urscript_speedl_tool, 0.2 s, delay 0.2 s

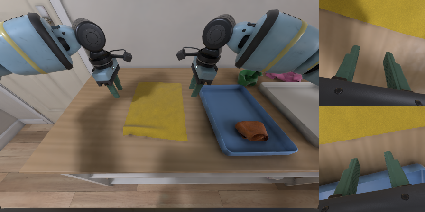R 142 290 343, -8 100 3, 1 -3 100, 41. L -177 298 348, 9 100 2, -1 3 -100, 40. Base. Head 0 49. Camera 1144, 0 75 66, 100 0 0

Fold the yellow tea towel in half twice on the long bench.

speedl(in_tool([0.069, -0.007, 0.129, 0.08, -0.16, 0.08]), a=5) # right
rq_move(161) # right
speedl(in_tool([0.083, 0.000, 0.111, -0.06, -0.16, 0.08]), a=5) # left
rq_move(162) # left
set_base([0.000, 0.000, 0.00])
set_head([0.00, 0.00])
